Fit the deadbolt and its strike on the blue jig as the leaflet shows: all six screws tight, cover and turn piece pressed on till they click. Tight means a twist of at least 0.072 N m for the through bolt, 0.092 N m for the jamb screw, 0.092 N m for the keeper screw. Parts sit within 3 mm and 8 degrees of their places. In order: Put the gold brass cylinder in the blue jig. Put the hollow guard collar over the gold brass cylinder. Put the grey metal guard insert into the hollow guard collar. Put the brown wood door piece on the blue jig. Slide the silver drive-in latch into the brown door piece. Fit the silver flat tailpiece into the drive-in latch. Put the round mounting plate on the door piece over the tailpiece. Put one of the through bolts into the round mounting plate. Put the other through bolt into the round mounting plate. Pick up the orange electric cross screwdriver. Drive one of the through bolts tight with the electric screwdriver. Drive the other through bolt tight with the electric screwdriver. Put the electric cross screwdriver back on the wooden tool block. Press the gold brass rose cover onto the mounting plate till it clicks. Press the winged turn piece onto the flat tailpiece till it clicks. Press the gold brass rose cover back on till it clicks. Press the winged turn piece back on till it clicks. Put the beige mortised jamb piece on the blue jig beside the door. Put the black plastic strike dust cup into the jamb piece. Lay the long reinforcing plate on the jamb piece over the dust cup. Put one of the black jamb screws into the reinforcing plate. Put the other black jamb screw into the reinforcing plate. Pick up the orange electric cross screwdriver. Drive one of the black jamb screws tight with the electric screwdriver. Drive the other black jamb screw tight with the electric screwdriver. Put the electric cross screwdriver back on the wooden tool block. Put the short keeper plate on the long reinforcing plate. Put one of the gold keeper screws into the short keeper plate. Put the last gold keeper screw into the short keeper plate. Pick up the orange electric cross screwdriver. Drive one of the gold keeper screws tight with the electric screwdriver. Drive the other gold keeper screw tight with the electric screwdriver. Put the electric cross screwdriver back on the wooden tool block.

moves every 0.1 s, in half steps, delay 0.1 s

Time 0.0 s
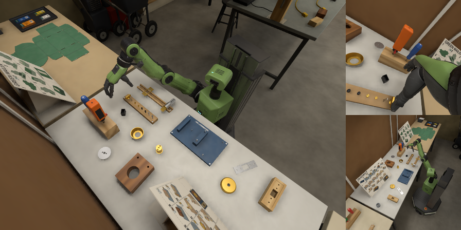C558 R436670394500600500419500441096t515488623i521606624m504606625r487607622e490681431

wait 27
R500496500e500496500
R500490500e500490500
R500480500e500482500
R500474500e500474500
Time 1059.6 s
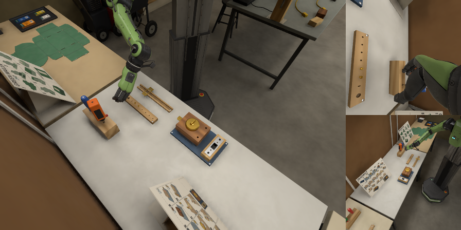C558 R439665387438577514496515401068t515505624i521588626m504589626r488589622e439600467

R506534572515484500500
R508528558511488496500
R509522543507492496500
R510514531505494496500
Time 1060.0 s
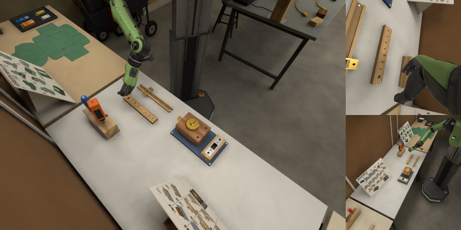C558 R440673403437576515509526404068t515505624i521588626m504589626r488589622e435594477

R507508517
hold
hold
hold
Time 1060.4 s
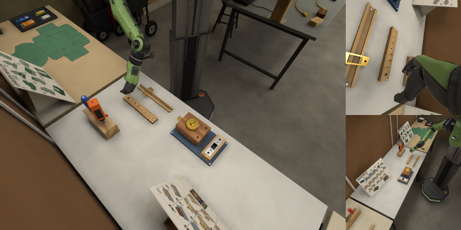C558 R441674406438577514511527404068t515505624i521588626m504589626r488589622e435594478

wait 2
Rt500498500i499503500m500496499
Rt501493500i498508500m500481491r500487498
Rt501487500i496513499m501460471r501463483
Rt500485499i495513498m502462456r502454458
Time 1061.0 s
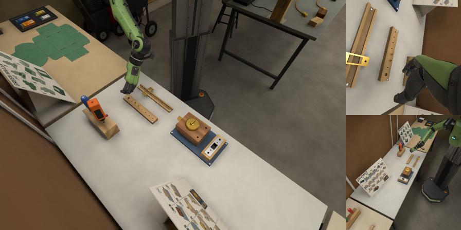C558 R441674406438577515511527404068t515503624i520592626m504581623r488585621e435594478

Ri496509498r502470453
Rm501494482r502489468
Rm501498493r501498488
Rm500500495r500499494
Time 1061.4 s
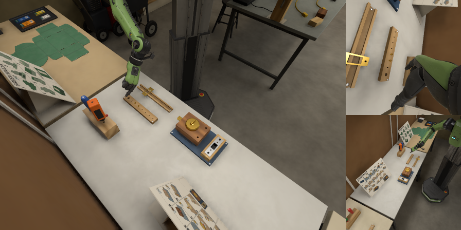C558 R441674406438577515511527404071t515489623i515605624m506543580r490541573e435594478

Rr500500495
hold
hold
hold
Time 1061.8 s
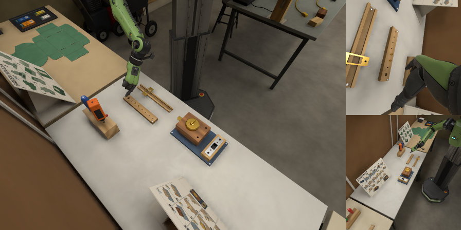C558 R441674406438577515511527404071t515488623i515606624m506544575r490540566e435594478

B500500507
B500500521
B500500538
R503500497 B500500552
B500500563
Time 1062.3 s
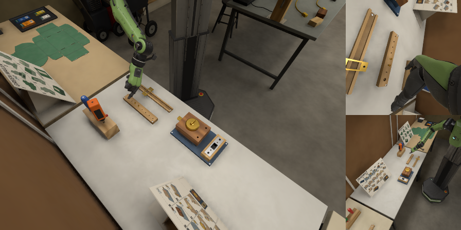C558 R446674401437577511516527405071t515488623i515605624m506543575r490540566e436594472

B500500570
R502500499 B500500574
B500500573
B500500570
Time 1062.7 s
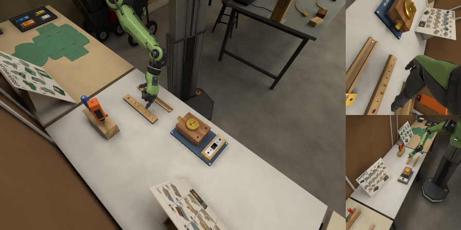C558 R472674383436577497537527411071t515488623i515605624m506543575r490540566e448595448

B500500562
B500500550
B500500535
B500500519
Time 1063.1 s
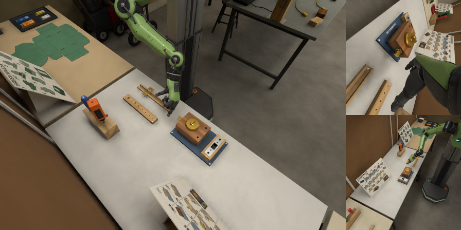C558 R492674374437577487550527418071t515488623i515605624m506543575r490540566e456595437

R497500503
hold
R496498501
hold
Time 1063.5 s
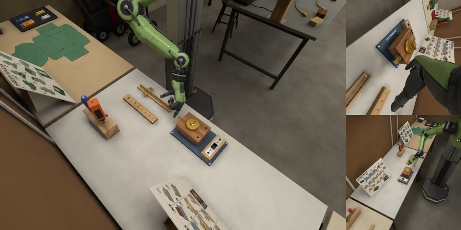C558 R496674372438577485553527419071t515488623i515605624m506543575r490540566e458594434

hold
hold
R496502508501502502500t500508502i500487502
R489506518504502505500t500511501i500484500
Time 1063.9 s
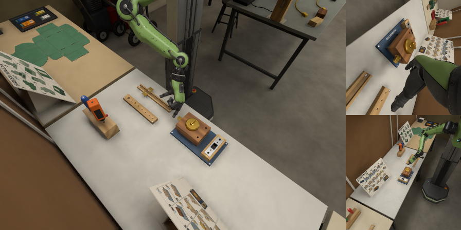C558 R495674373438577485552527419071t515488623i515605624m506543575r490540566e458594434

R482510531507498508500t500513501i500485497
R477514541509496508500t500510497i500488487
R471518547510492505500t500509493i501488484
R468520550512486505500t500511485i501490487
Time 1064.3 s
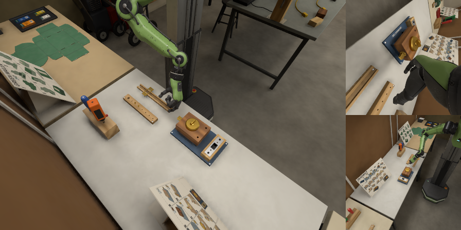C558 R491676379434574489552534422044t515504623i515582617m506543575r490540566e456593437

R470522550513482500500t501510485i501497494
R475524548511482496500t501510489i500498499
R478524545512482492500t500506498i501495499m500500499r500500499
R480522542511482488500t500501499i500499500r500501500
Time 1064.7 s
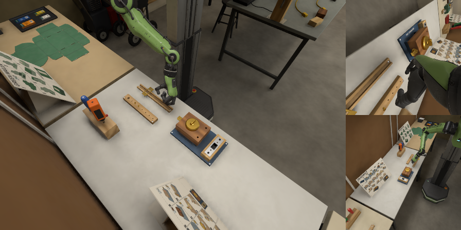C558 R485681389436576487561540432027t516517607i516575608m506544575r490540566e451586440

R481522540510486486500t500503499i500498500
R481522540512488484500t501501498i500502500r500500501
R483522539511488482500t500501499i500501500
R482522537511490482500
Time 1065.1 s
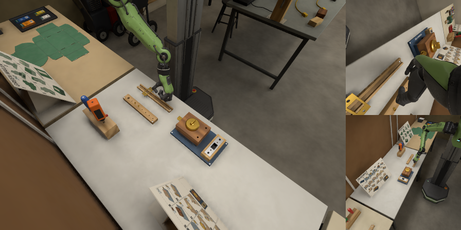C558 R482685396444582486571538441023t516520607i517573607m506544574r490541566e448582440

R484520535511494482500
R481520533510496480500
R481518527510498480500
R481514525509500481500
